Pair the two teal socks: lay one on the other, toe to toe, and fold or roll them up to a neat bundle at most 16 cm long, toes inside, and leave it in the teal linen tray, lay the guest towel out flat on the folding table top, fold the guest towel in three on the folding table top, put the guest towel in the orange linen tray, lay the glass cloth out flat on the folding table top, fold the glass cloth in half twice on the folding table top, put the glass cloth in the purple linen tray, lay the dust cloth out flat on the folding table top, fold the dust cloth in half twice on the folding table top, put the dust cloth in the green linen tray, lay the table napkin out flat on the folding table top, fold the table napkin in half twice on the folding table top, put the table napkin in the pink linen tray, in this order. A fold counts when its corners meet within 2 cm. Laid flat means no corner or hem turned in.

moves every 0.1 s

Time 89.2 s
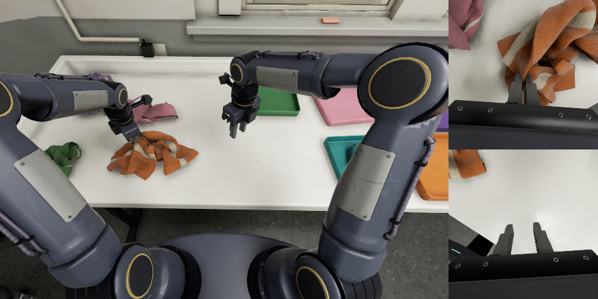C556 R510639359494600494573509568033e559548307 L421653363493599512557514419004e420546295 E500556

L502488497499494499500
L502483495499489498500
L502478492499487498500
L502475487498486499506
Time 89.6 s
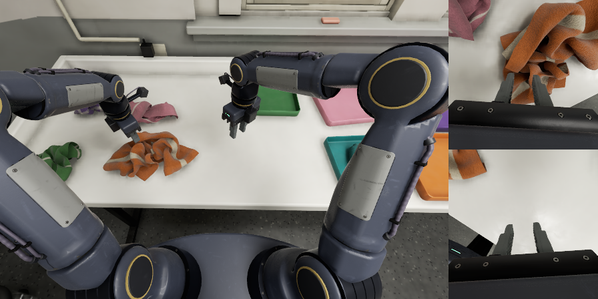C556 R509639359494600494573509568033e559548307 L421647362493599510567512427030e421544292 E500556

L502476483498485499500
L503480482498484498500
L503488481499484498500
L504494481500485499500
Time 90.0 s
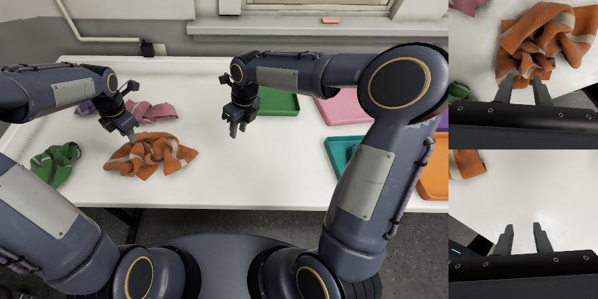C556 R509639359494600494573509568033e559548307 L422639355494600506582509443032e422540284 E500556

L505498480500485499500
L505498478500485499500
L505499476500484500500
L506499475500485500500
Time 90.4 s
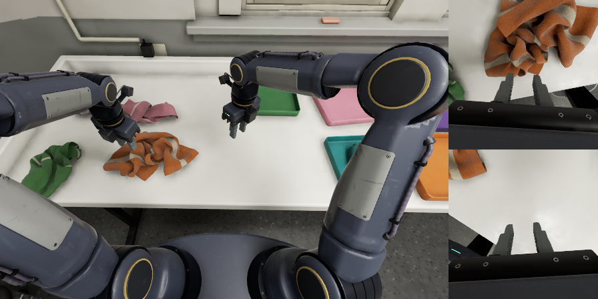C556 R510639359494600494573509568033e559548307 L424639346493600505592508463032e422538277 E500556

L506499479500488500500
L505499484500492500500
L503500491500496500500
hold
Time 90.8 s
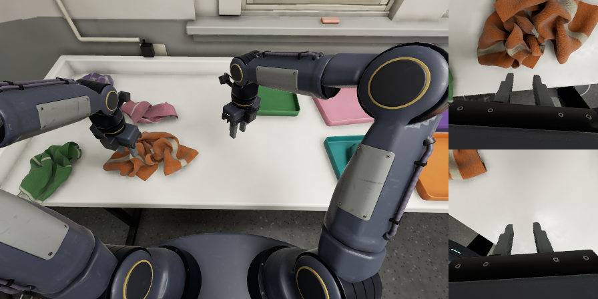C556 R509639359494600494573509568033e559548307 L426639340493600504596508475032e422536273 E500556

hold
hold
L502506497500503499500
L504513494499506499503
L506521492499510499500
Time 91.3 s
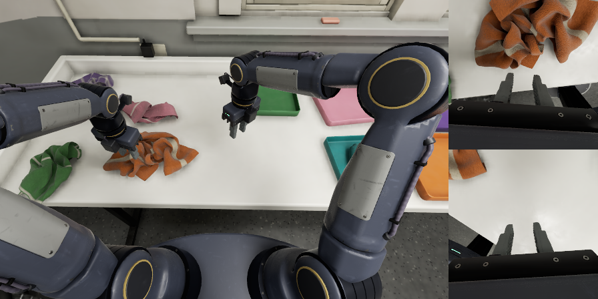C556 R509639359494600494573509568033e559548307 L426642339494600504595507471032e422537274 E500556

L507526491498513498496
L506529491498514498500
L505529493498513498492
L504529495499512498500
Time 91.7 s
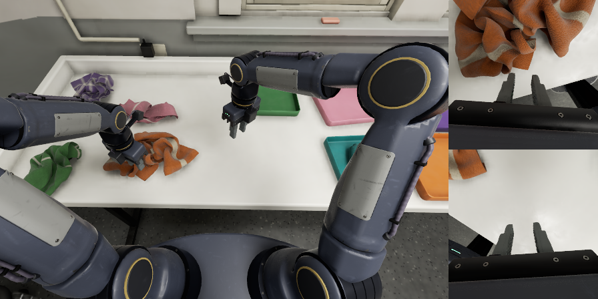C556 R509639359494600494573509568033e559548307 L429654336497600502588503454027e422539281 E500556

L502529497499510498500
L500530498500506499500
L499529500
L499523500
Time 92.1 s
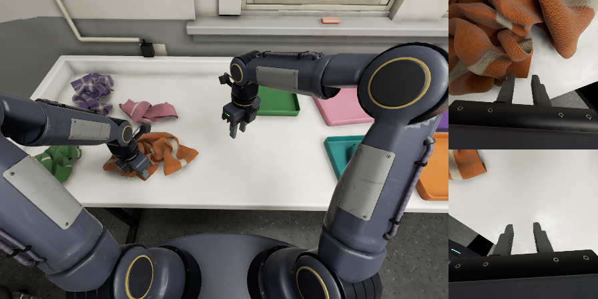C556 R509639359494600494573509568033e559548307 L429666335499600501584502445027e422543291 E500556

L499516500
L499508499
L499502500500500500500
L500499499
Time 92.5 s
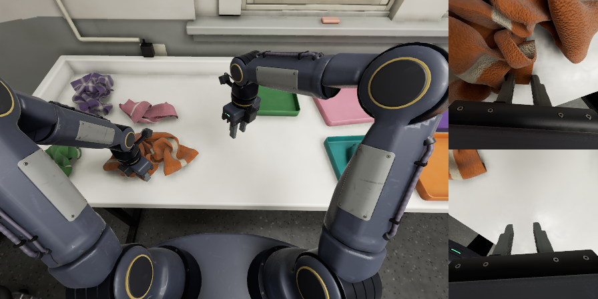C556 R509639359494600494573509568033e559548307 L428671336499600501584502445027e422545294 E500556

hold
hold
L500500499
L500501499
L500502499
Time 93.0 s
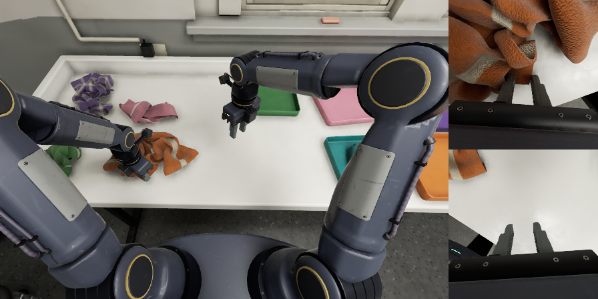C556 R509639359494600494573509568033e559548307 L428671336499600501584502445027e421545295 E500556

L501502500
L501502500
L501502499
hold
L500502499500500500496
